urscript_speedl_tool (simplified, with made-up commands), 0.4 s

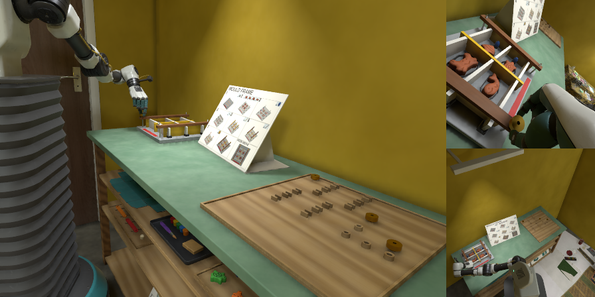R -403 250 1497, 0 100 0, 61 -1 -79, 13, tips 15 28 124, 15 66 126, 7 45 62, -10 42 56, -22 42 51. Base. Camera 1126, 1 27 96, 100 -5 0

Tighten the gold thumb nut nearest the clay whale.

speedl(in_tool([-0.002, 0.003, -0.001, 0.01, 0.00, -1.46]), a=5)
rq_move(197)
set_thumb([0.000, -0.013, 0.000])
set_index([0.000, 0.016, -0.002])
set_middle([0.000, -0.003, 0.016])
set_ring([0.001, -0.003, 0.009])
set_little([0.000, -0.005, 0.009])
set_base([0.000, 0.000, 0.000])
